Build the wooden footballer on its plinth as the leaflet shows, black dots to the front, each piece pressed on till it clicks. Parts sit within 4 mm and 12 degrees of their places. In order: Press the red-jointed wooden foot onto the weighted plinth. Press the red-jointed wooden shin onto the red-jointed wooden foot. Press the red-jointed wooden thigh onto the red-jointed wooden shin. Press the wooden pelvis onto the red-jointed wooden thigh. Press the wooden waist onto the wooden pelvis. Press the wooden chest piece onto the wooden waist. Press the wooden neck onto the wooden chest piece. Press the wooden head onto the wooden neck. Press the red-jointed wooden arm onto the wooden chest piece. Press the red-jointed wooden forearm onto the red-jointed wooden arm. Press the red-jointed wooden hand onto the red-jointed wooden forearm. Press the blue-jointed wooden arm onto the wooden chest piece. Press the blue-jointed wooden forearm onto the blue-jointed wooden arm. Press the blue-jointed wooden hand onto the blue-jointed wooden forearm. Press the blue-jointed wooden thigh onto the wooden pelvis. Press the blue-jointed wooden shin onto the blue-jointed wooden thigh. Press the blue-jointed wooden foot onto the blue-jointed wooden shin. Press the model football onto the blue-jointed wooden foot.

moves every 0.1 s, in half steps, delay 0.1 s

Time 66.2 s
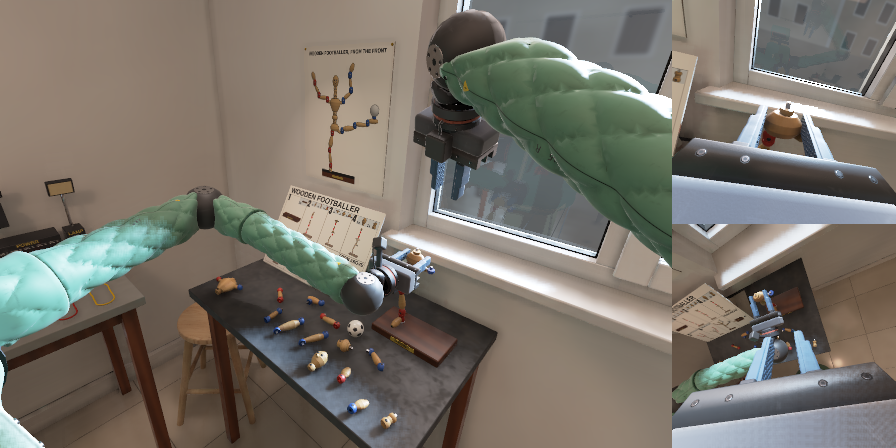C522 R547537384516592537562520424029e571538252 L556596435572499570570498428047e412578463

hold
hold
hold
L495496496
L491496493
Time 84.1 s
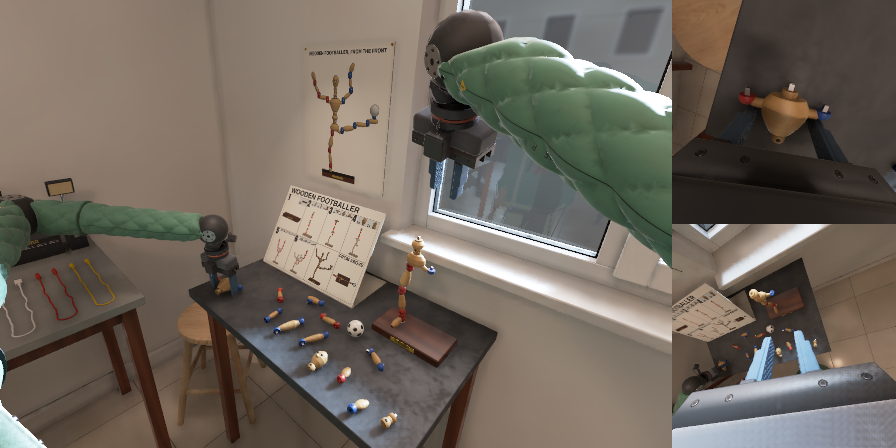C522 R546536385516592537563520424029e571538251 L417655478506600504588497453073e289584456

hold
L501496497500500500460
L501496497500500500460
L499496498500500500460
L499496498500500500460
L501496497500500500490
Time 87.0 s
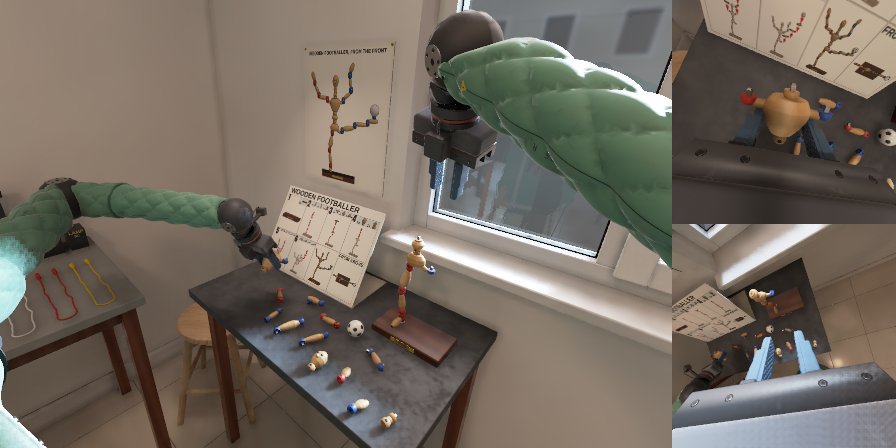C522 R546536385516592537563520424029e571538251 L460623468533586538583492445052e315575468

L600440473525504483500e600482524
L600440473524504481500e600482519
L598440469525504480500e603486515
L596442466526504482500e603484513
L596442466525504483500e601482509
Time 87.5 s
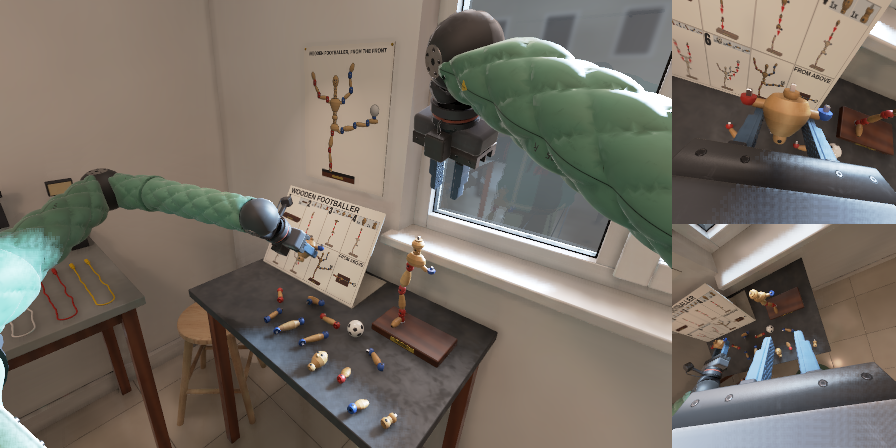C522 R546536385516592537562520424029e571538251 L487607460548569554580492440052e340570473

L596440466525506483500e603484504
L599440466526506482500e605486500
L594440467526504482500e603490497
L593440468524504481500e600486491
L593438465524504481500e602488488
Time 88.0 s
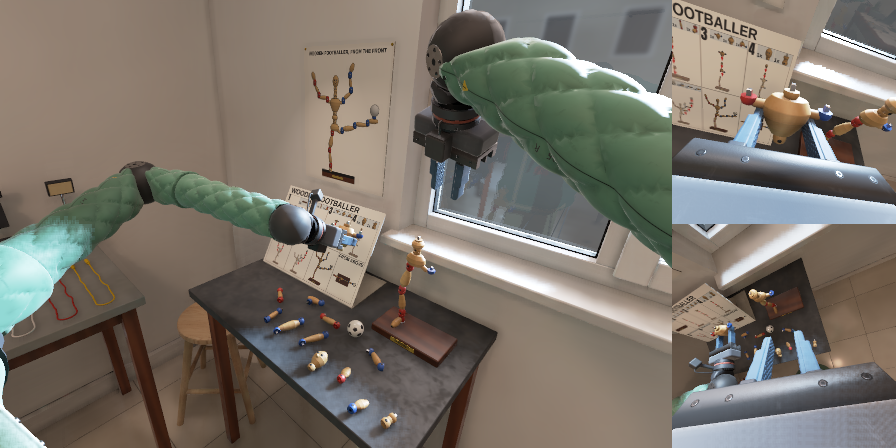C522 R546536385516592537562520424029e571538251 L513591451560546566576494435052e367564473

L591440464525504483500e598492485
L594442462526506482500e600490480
L591446462526506482500e593488477
L588448464525504483500e592494475
L583454467522504482500e588498473
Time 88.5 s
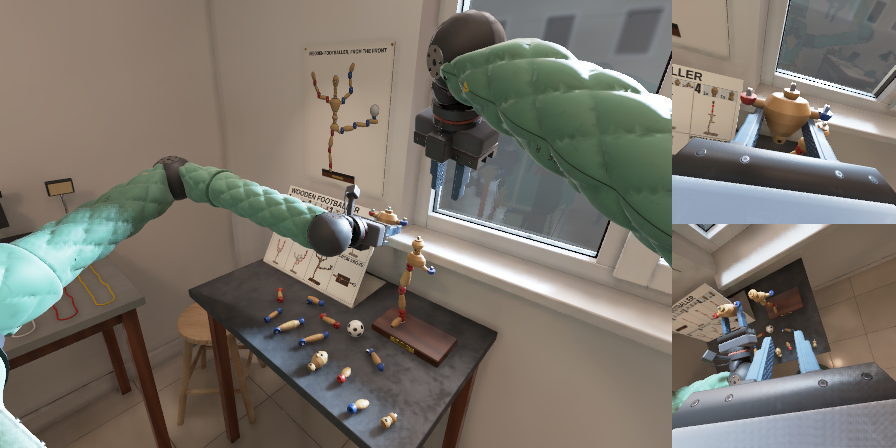C522 R547537384516592537562520424029e571538251 L539576440568520570572497431052e392559468

L574466472520504483500e576504475
L555482483516504488500e558508479
L538496493510502494500
L517502501
L505502501502500499500
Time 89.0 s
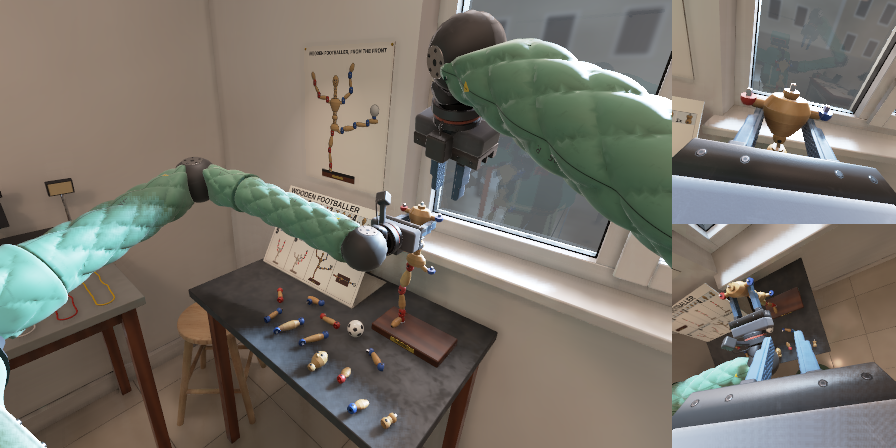C522 R547537384516592537562520424029e571538252 L556571435571502570570499429052e409558461

hold
hold
hold
hold
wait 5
L494498501
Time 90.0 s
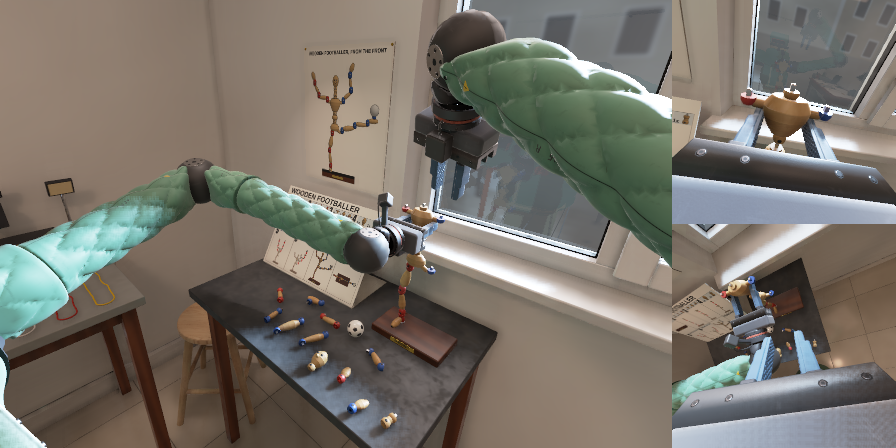C522 R547536384516592537562520424029e571538251 L556572435571502570570499429052e410558461

hold
hold
L496496500
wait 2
L497498499
L500500500501500497500
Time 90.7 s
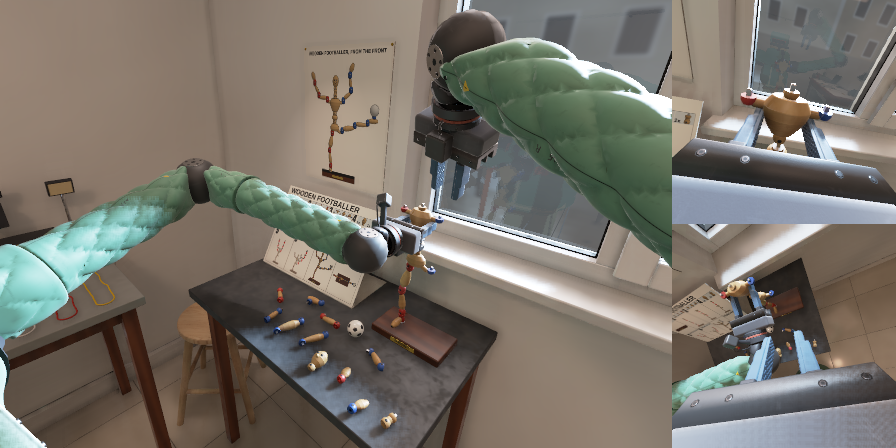C522 R547536384516592537562520424029e571538251 L555572435571502570570499429052e410559461

L500502500
L500504500
L497502499
L497502499
L496502500
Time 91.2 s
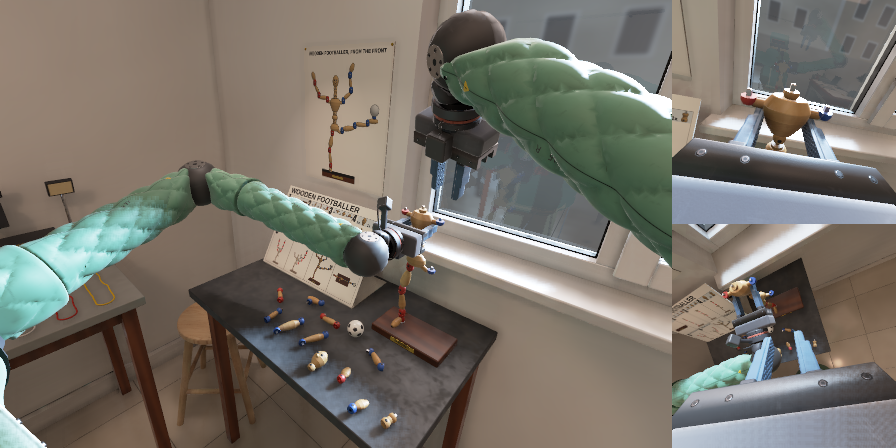C522 R547537384516592537562520424029e571538251 L556574435571501570570499429052e410560461

hold
hold
L497496499
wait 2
L497500499
L497504499
L496506500
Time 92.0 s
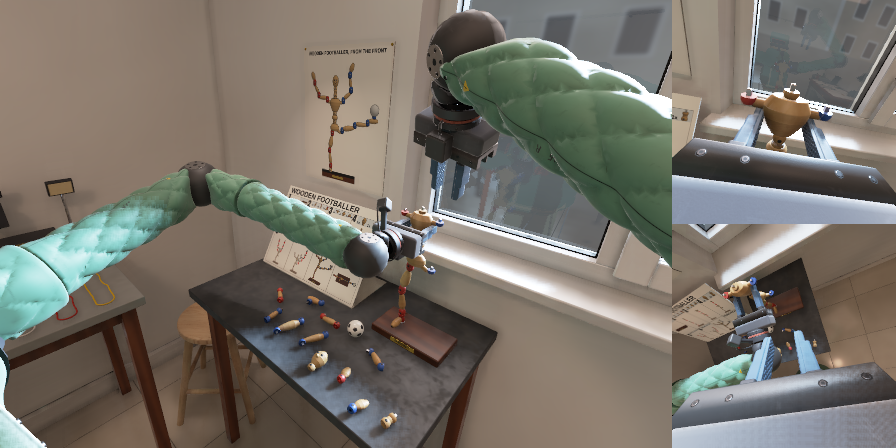C522 R547536384516592537562520424029e571538251 L556574435571501570570499429052e411561462

L496504500e506504499
L497506499
L497506499
hold
hold
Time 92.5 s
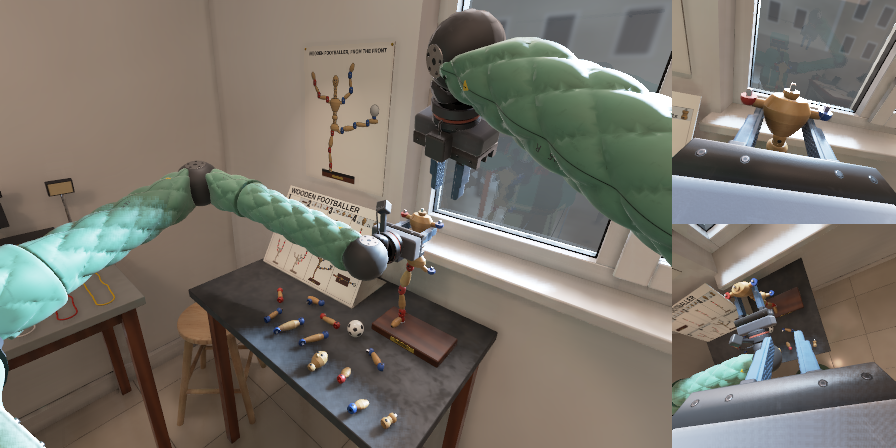C522 R546536384516592537562520424029e571538251 L556575435571500570570499429052e411560461

L498504501
L498500501498500501515
L498500501498500501513
hold
hold
L495496499
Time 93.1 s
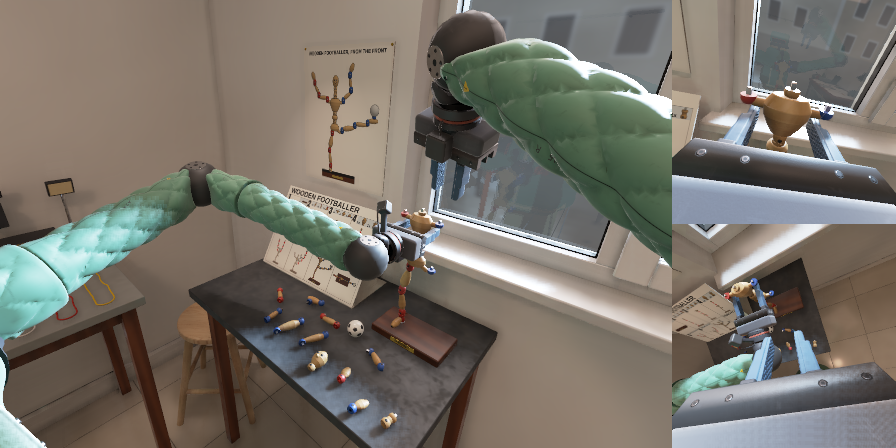C522 R547537385516592537562520424029e571538252 L556576435571501570570499429065e411561461

L492494495
L489496493
L482500485
L474504476497500502500
L472512465492500507500e503506501
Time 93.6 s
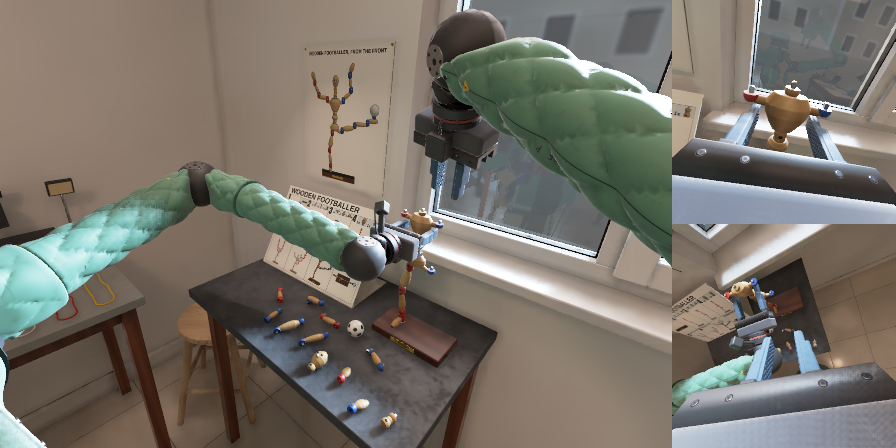C522 R547536384516592537562520424029e571538251 L554576433571501570570499429065e410561462

L473522458488502514468e505498497
L478536452482504520500
L485546451478502525500
L487554447475502529500e525518495
L487556447474504530500e524514493
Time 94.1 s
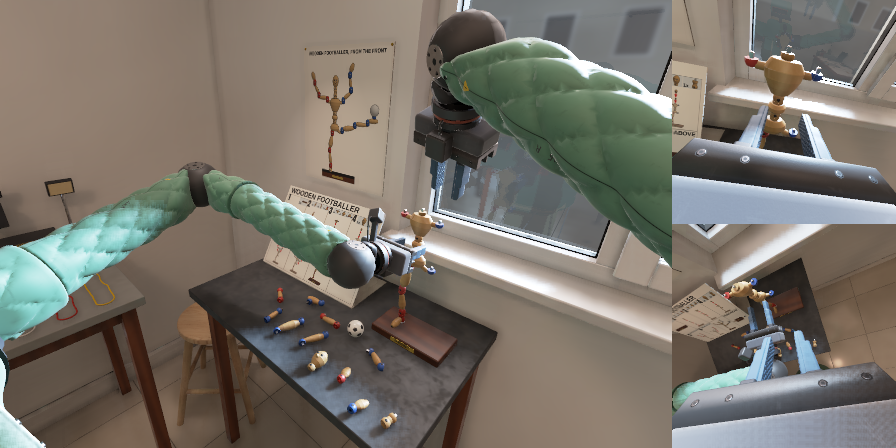C522 R546536384516592537562520424029e571538251 L548584422571521567569500428034e411561461

L484556446473504528500e524520493
L482558443473504528500e527524491
L485554444475504529500
L484556442474504530500
L484556442474504530500
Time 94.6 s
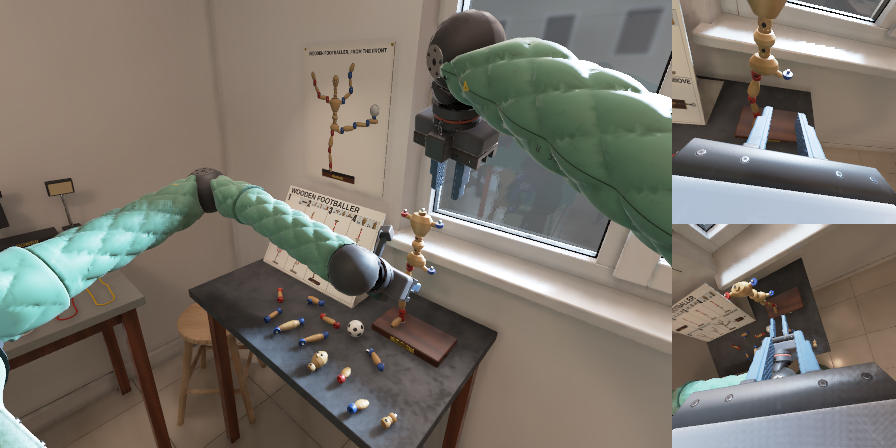C522 R546536384516592537562520424029e571538251 L545601407562555556566501425033e417565459

L483554440474504530500e532532488
L484556438474504530500e534534487
L484552438473504528500e532540488
L482552439473504528500e533542485
L481550437474504530500
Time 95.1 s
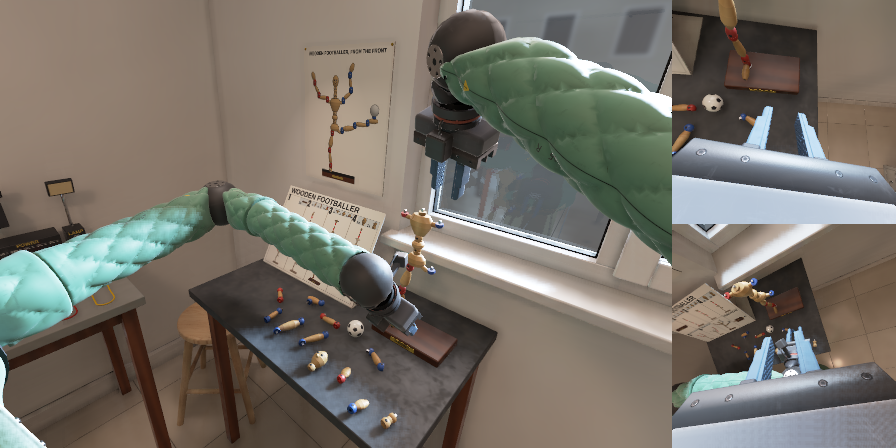C522 R547536384516592537562520424029e571537251 L541617391545581537563501422033e425573456

L481550437474504530500
L481546441475504529500
L479548442474504527500
L477544446474502527500
L478542452476502526500
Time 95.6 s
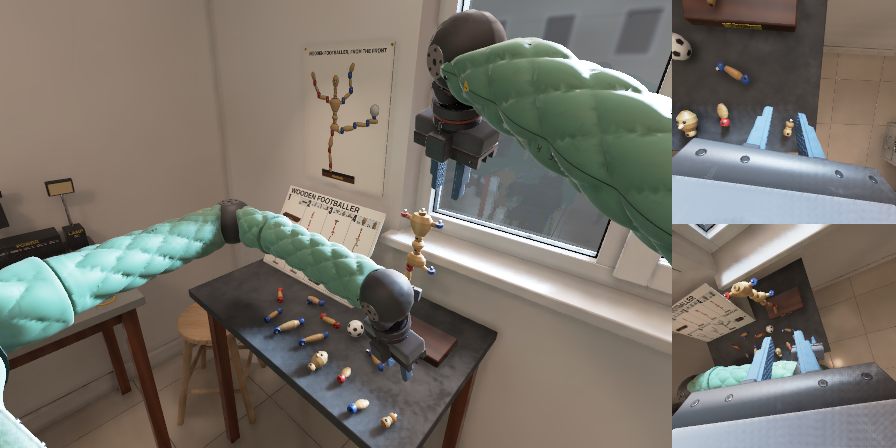C522 R547536384516592537562520424029e571538252 L536632375521597515560499420033e433584452

L482536462480504521500e520540483
Re504510507 L486530473484502516500
L488522484490502511500
L492518491494502506500
L496506498
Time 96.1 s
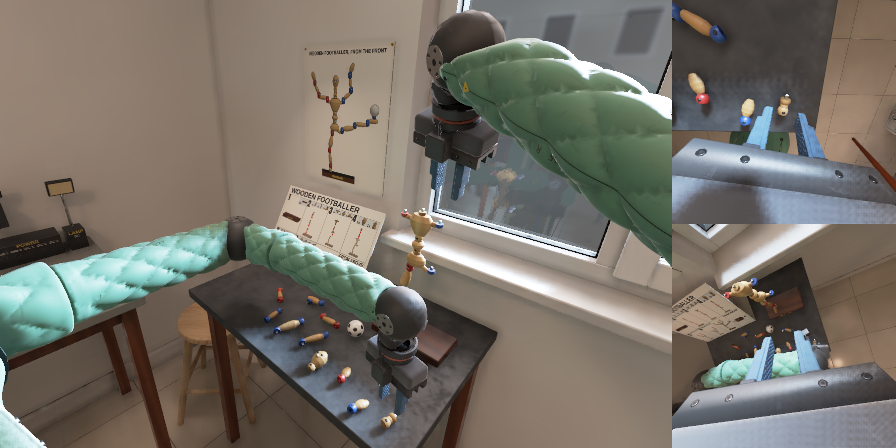C522 R546537384516592537562520424029e571538252 L532643366502600498559497419033e436594449

hold
hold
hold
hold
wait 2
L498512501
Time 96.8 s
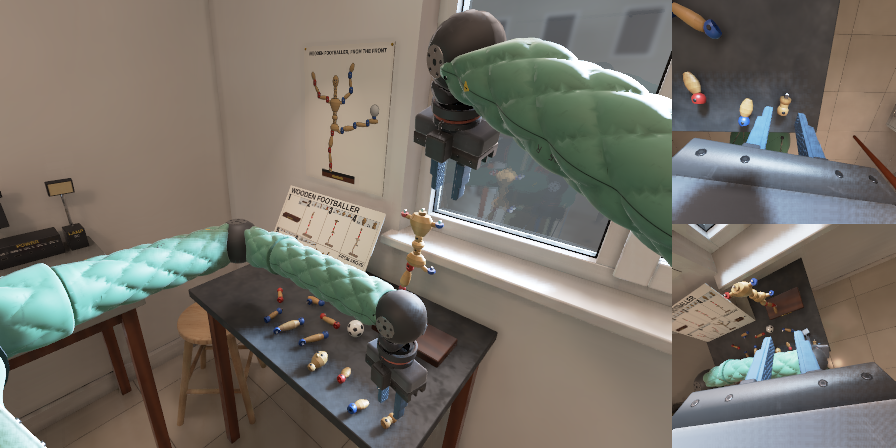C522 R547537384516592537562520424029e571538252 L532644365502600497559497419033e436595449

L500528500498500501500
L500540500
L501542502e502522496
L498532501501500502500
L497518499
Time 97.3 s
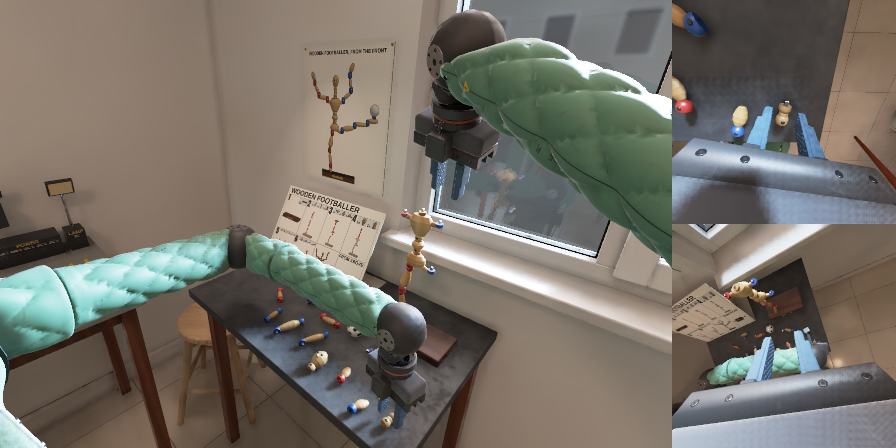C522 R547537384516592537562520424029e571538252 L532652365501600496559497419033e436599449

hold
L497500499
L497498499499502498467
hold
L498496501500500500500
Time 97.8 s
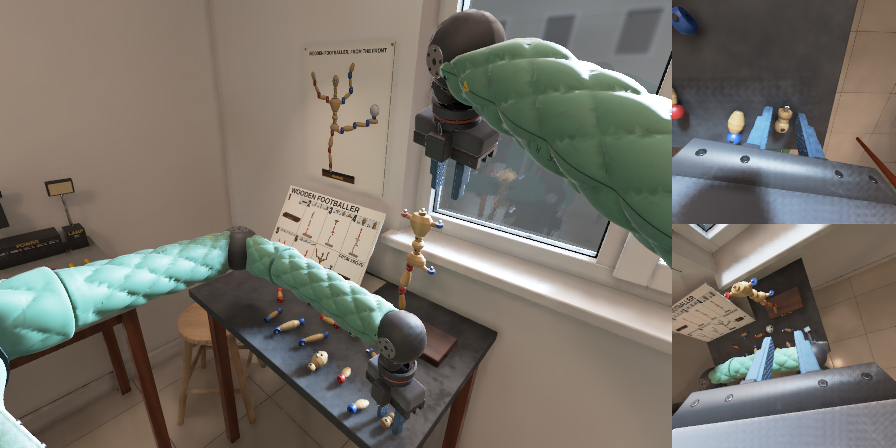C522 R546536384516592537562520424029e571538252 L532655365500600497558497419033e436600448

L497496499
hold
L497498499
hold
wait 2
L497492499
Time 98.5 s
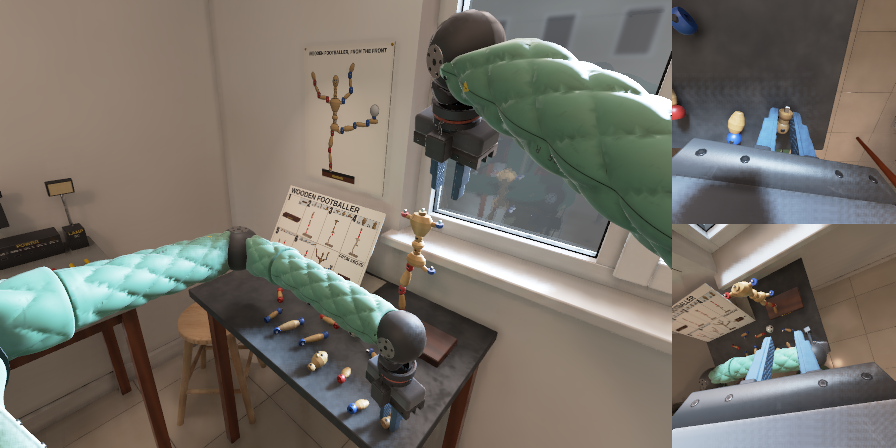C522 R547536384516592537562520424029e571538252 L532655365500600497558497419018e436600448

L497486499
L499474503501500497500
L501462506504500495500
L507448515510500489500
L514440527513498483500
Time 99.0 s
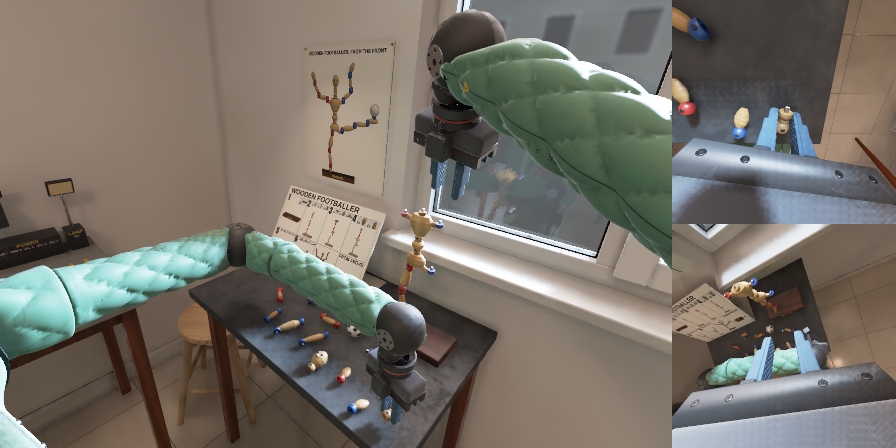C522 R547537384516592537562520424029e571538252 L533649366503600499558497419018e436598449

L517436541516498476500
L522432552522498471500
L523426558524498469500e479448515
L524422560524498469500e478442513
L520420560525498468500
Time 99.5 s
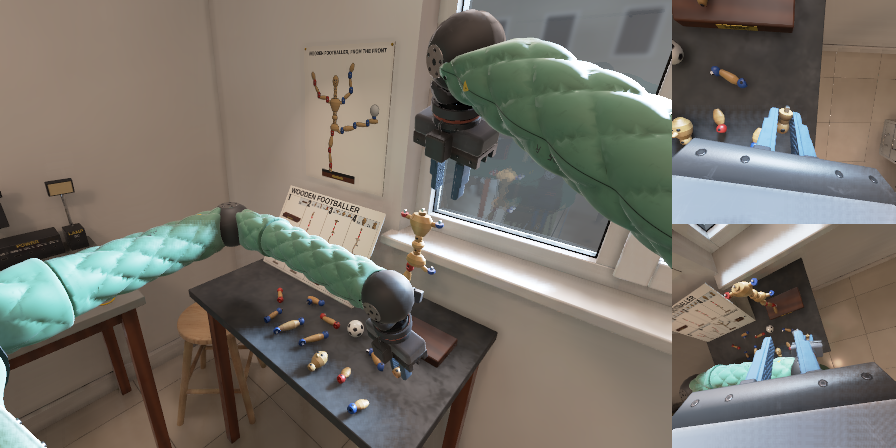C522 R547536385516592537562520424029e571538252 L539630379527595517559497419018e431585453

L519420559525498468500
L520416560525498468500
L520416560524498469500
L517416560524498469500e469466514
L513414560525498468500e468464512
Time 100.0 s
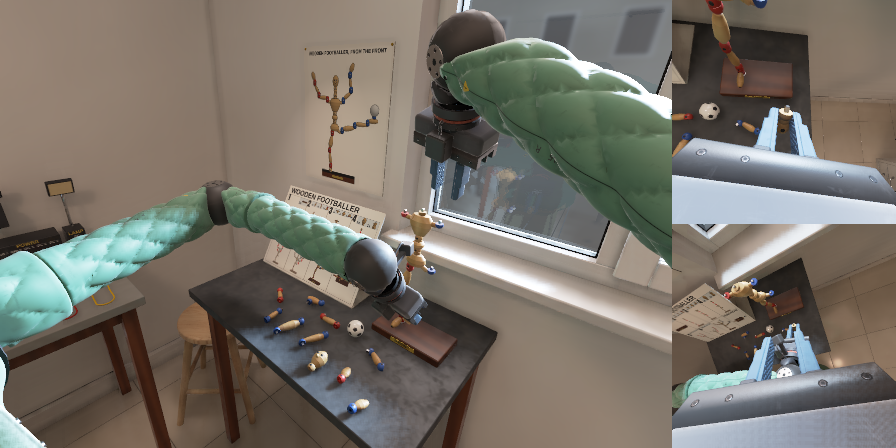C522 R547537384516592537562520424029e571538252 L546609395552577537560498420018e423572457

L514412559524498467500e468472512
L515410561524498467500e469478511
L514408562525498468500e469480511
L511408561524498469500e472480508
L509406562525498468500e472482508
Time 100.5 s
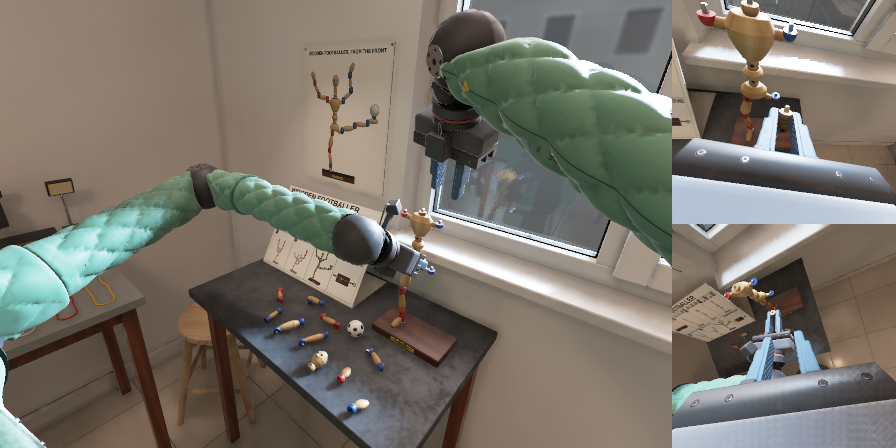C522 R547537384516592537562520424029e571538252 L550585412570549552561498421018e414562460

L507406559525498468500e475490508
L508412556524498469500e477496509
L508416556524498469500e481498507
L509432550522498471500e487504505
L508450544518498475500
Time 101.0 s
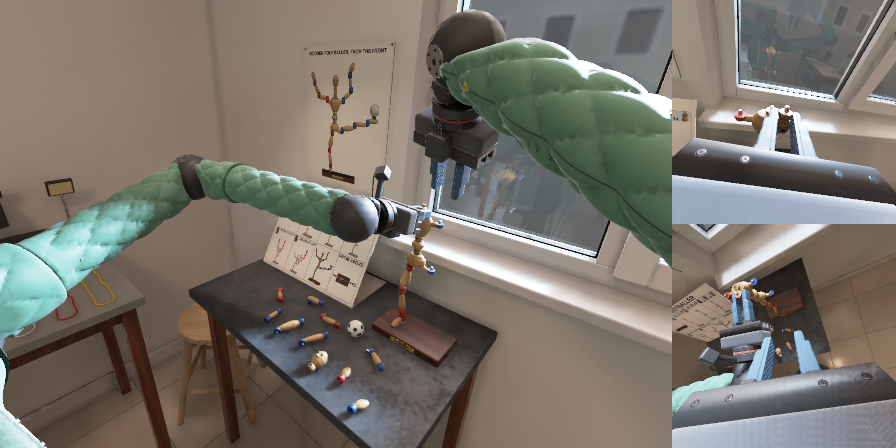C522 R547537384516592537562520424029e571538252 L553561427578515561562498421018e406556463

L506474534513500483500
L506494522508500490500
L503504512
L500504504
hold
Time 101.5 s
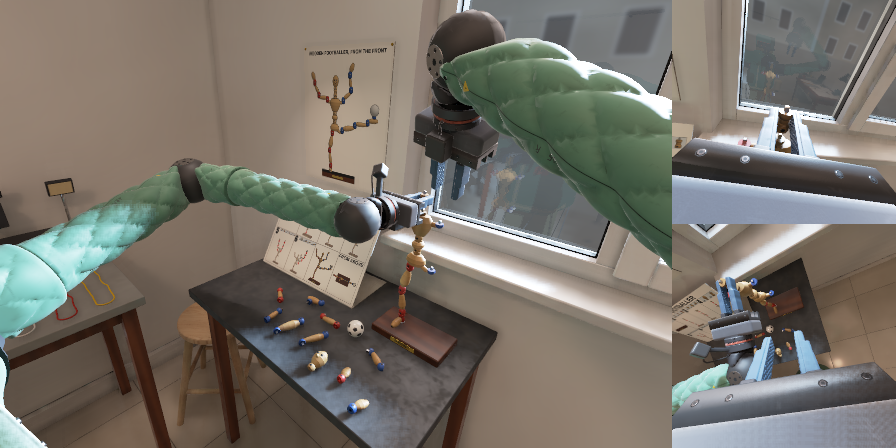C522 R547537384516592537562520424029e571538252 L555557434579501562562498421018e404559464

L497498499
hold
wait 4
L497500499501500497500
L497502499
L497502499
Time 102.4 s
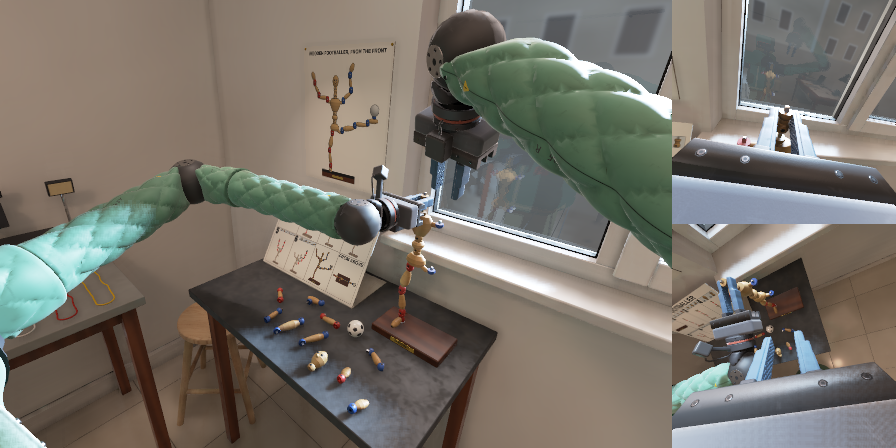C522 R547536384516592537562520424029e571538252 L556558434579501562562497421018e404560464

L496502500
L496504500
L496506500
hold
hold
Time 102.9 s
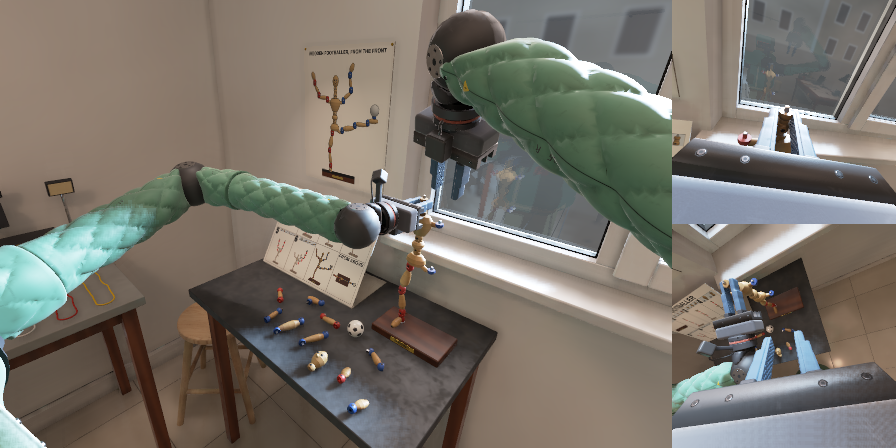C522 R547536384516592537562520424029e571538252 L555560434579501562562497421018e404561464

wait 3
L497500499
L497504499
L497506499
L496506500e503506501
L496506500
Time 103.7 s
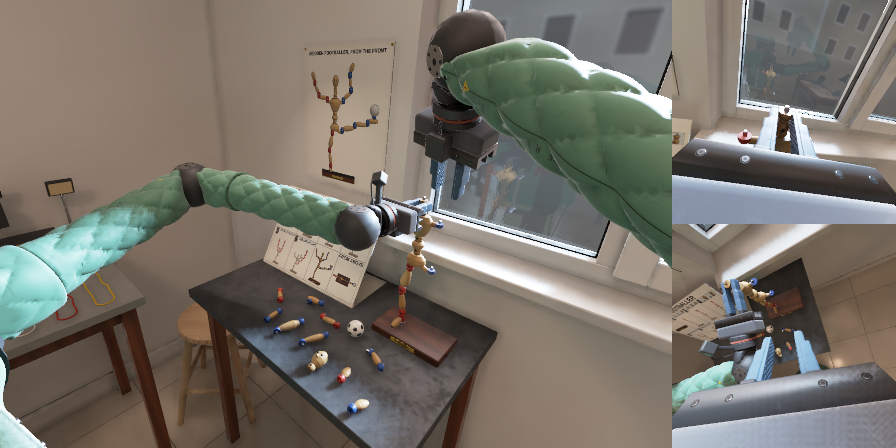C522 R546536384516592537562520424029e571538252 L555561434579500562562497421018e404562464

L498506501
hold
hold
hold
hold
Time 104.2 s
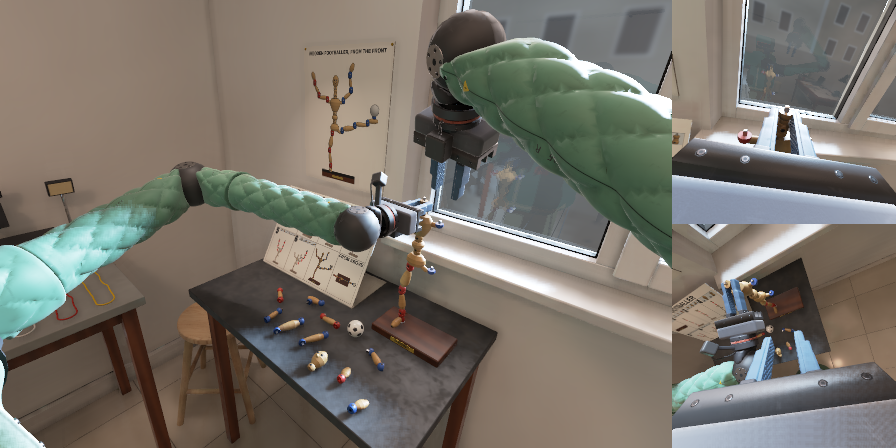C522 R546537384516592537562520424029e571538252 L555561434579500562562497421018e404562464

L496504500
L496500500498500501514
L497500499500500500513
hold
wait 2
L491496496
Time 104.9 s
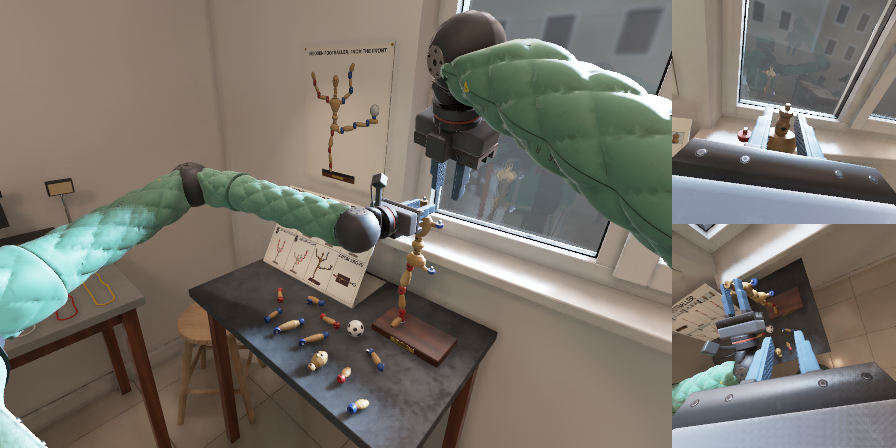C522 R547537385516592537562520424029e571538252 L556562434579500562562497421031e404562464

L486498492498500501500
L476502484
L466508474496500505517e492500502
L457526472490500511500e490502503
L454542469484498516500e490510506
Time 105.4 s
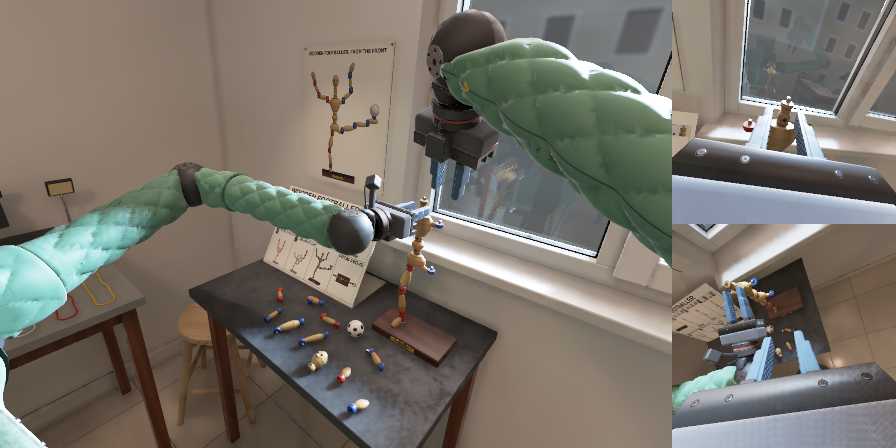C522 R547537384516592537562520424029e571538252 L551563431579502562562497421031e403561465

L451562473478498522500e490516506
L452574478474498527500e488522507
L449576481473496528500e488524507
L444580477471496529500e490526506
L442580474473496528500e489532509
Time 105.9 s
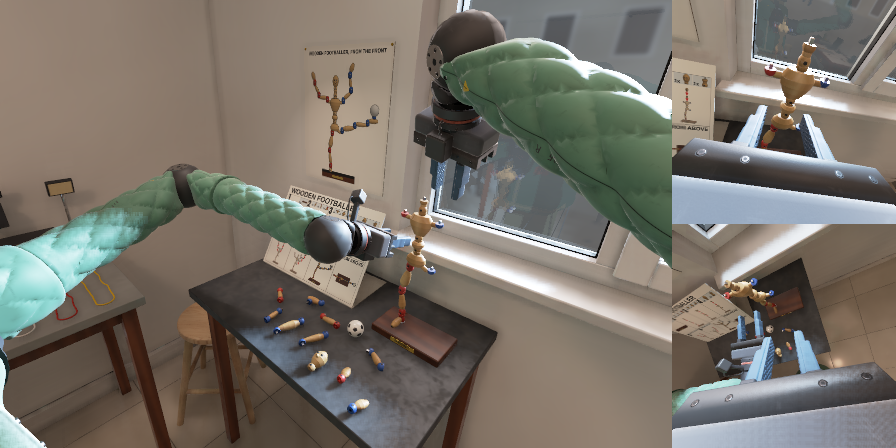C522 R547537384516592537562520424029e571538252 L538580424574531560564495423048e398564467

L441584472473498528500e486532508
L439588472473498528500e485536509
L440586473473496528500e488538507
L440580470473496528500e490536506
L438580467472498531500e486542508
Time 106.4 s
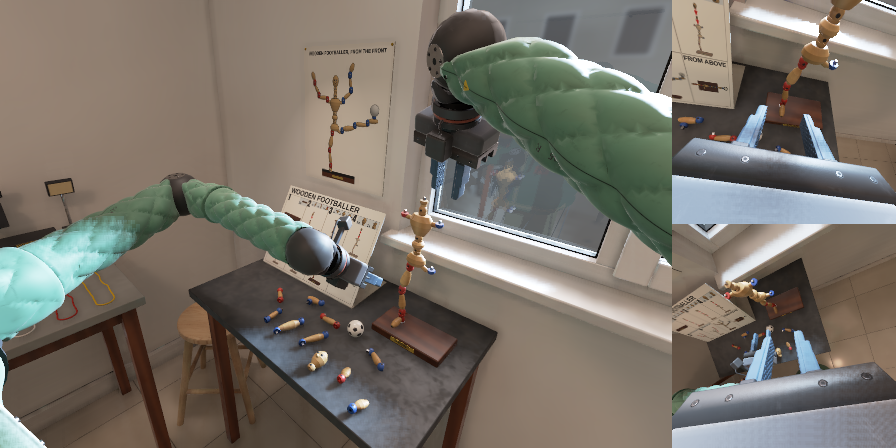C522 R546536384516592537562520424029e571538251 L523604418560563550568494427048e394571469

L434576465472498531500e487538505
L432574464473496528500e485540507
L434572465473496528500e484542505
L437566465473498528500e486538504
Re502512511 L440568466474498527500e488544503
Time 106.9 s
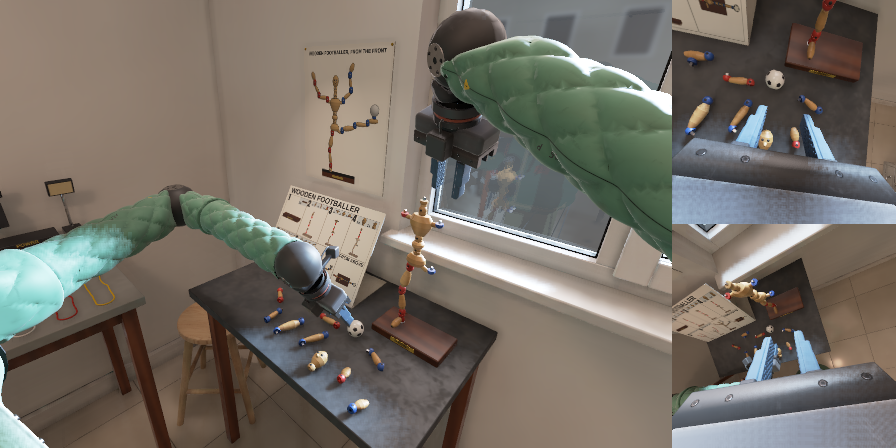C522 R546536384516591537562520425029e571538251 L506626409538587532571495430048e389580471

L450550472477496523500
L463546478482498520500
L476534484488498514500
L487522489491500508500
L493512497495500503500
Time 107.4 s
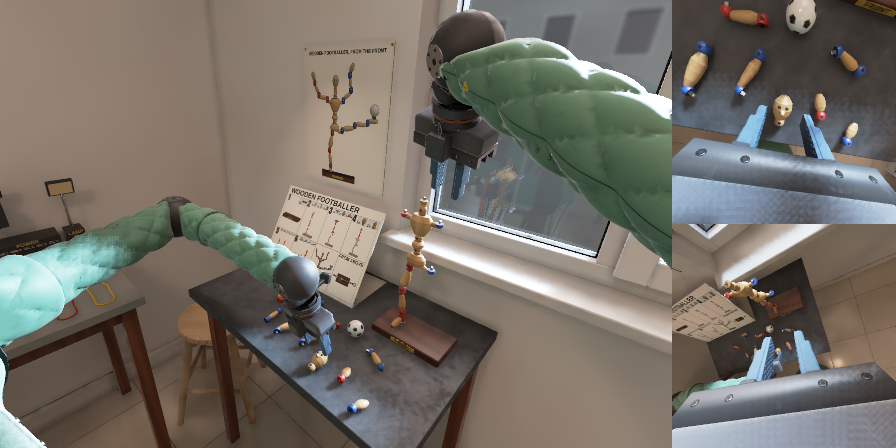C522 R547536384516592537562520424029e571538251 L495641402519597516573497432048e387589471

hold
hold
hold
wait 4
L500498500
hold
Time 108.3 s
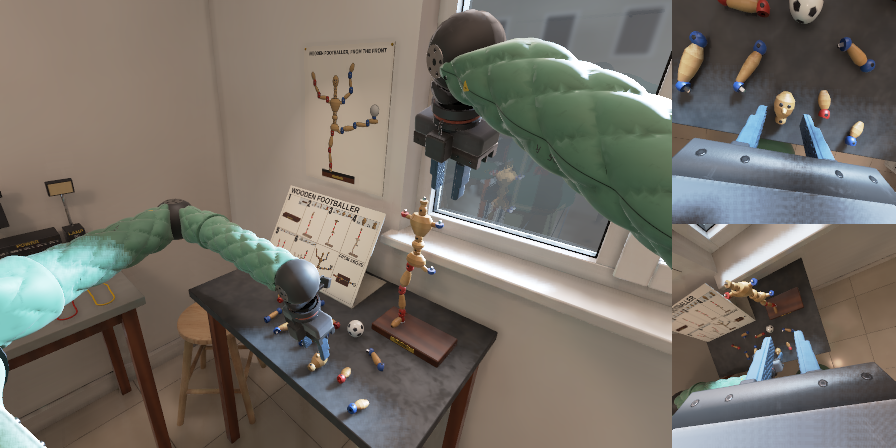C522 R547536384516592537562520424029e571538252 L494643402517598514574496432048e387590472

hold
L497498499
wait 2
L497496499501502502500
L497492499501504502500
L496490498499508503500
L495488496499514505523
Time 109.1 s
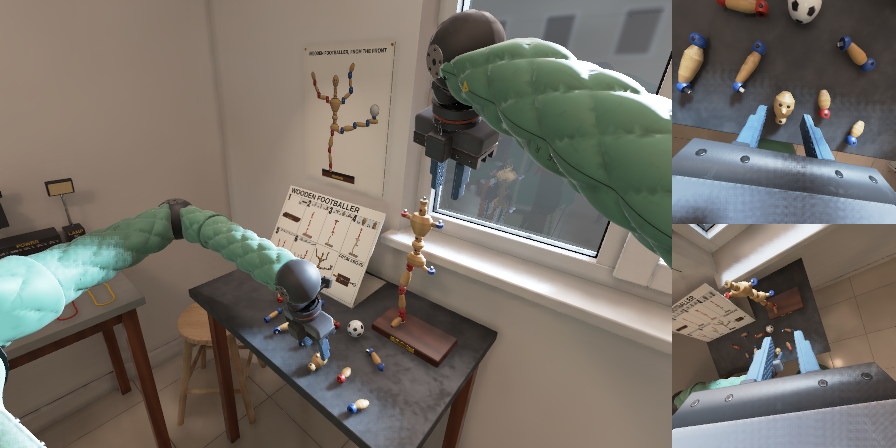C522 R547536384516592537562520424029e571538252 L494643401517598514573497431048e387590471

L495488496499522510500
L496488498499528514500
L498486497498532515500
L500486496498534515500e519484496
L501486495499536517500
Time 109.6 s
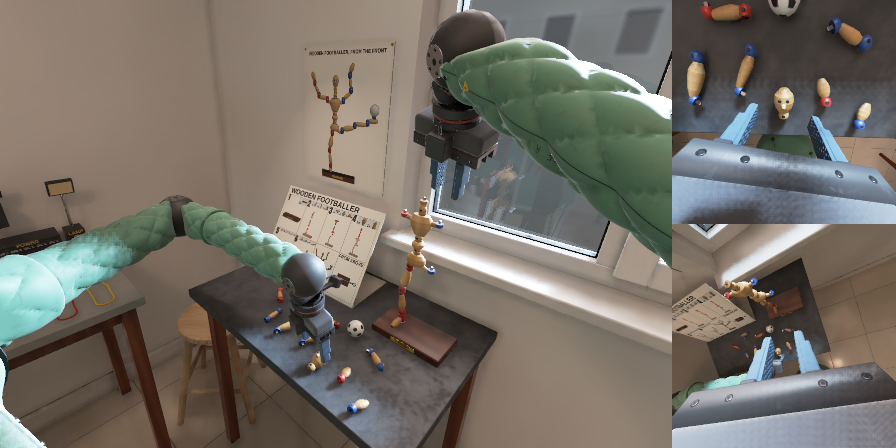C522 R547536384516592537562520424029e571538252 L494640400509599510556503417071e389587471

L501486495500534516500
L504486495498534515500
L505488497498534515500
L507492496499536517500
L507494496500536516500
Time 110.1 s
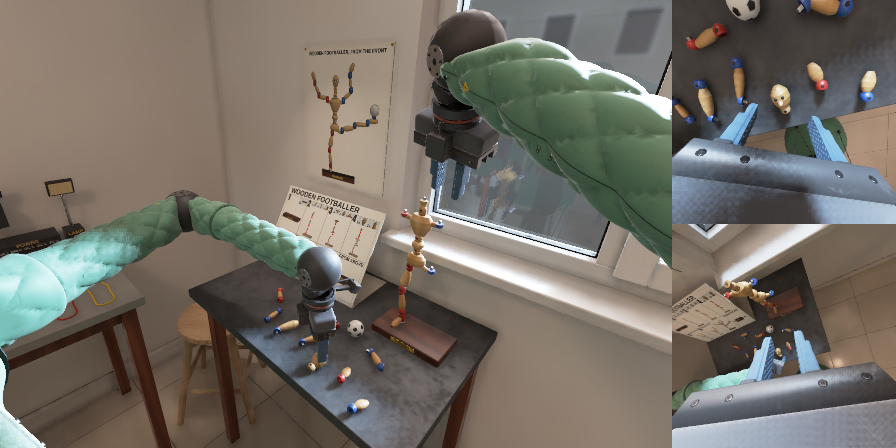C522 R547536384516592537562520424029e571539252 L495638398496600507525508403071e395583469

L508496498499536517500
L508498498499534517500
L506500499499534514500
L504504500499534514500e529474490
L504506500499534517500e531454486
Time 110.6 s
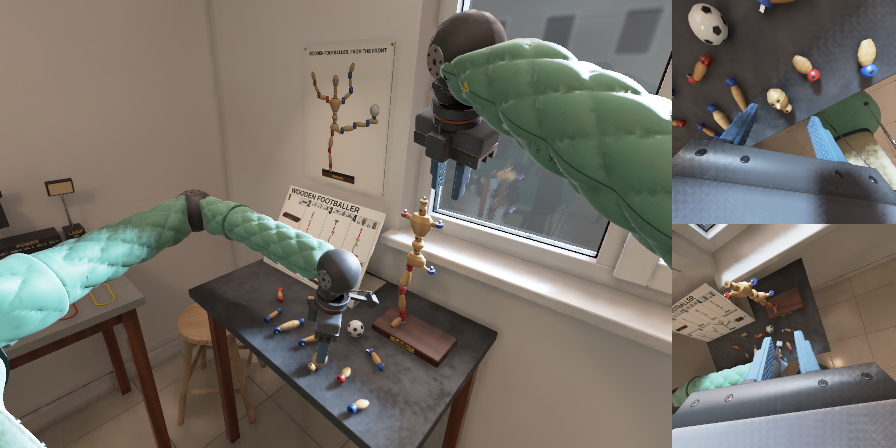C522 R547537384516592537562520424029e571538252 L497638397484598510490509401071e404581467

Re502508508 L503506501499536517500
L499510503498536515500e526486489
L498506504499534514500e523464488
L495510503499532514500e527468484
L495508503499530514500e523488488
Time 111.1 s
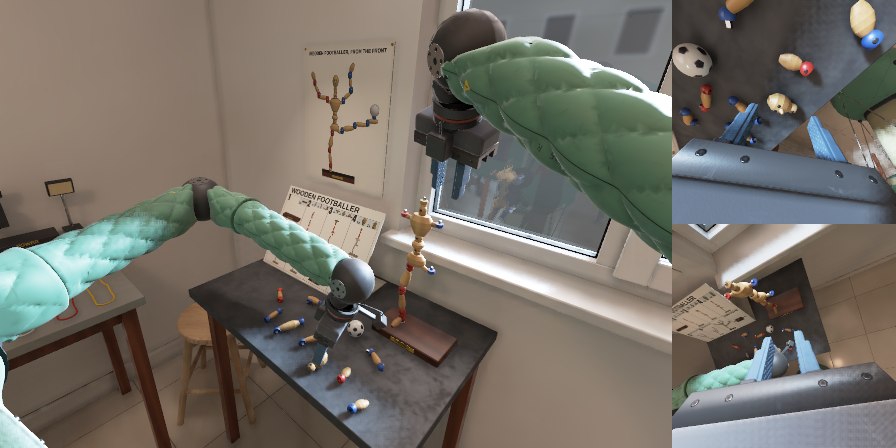C522 R547536384516592537562520424029e571538252 L498641397473595516457503410071e410570463

L493506504499524510500e515496493
L493508504500516507500e514486492
L494508501500510504500e510484494
L496504500e509486495
Le507492496
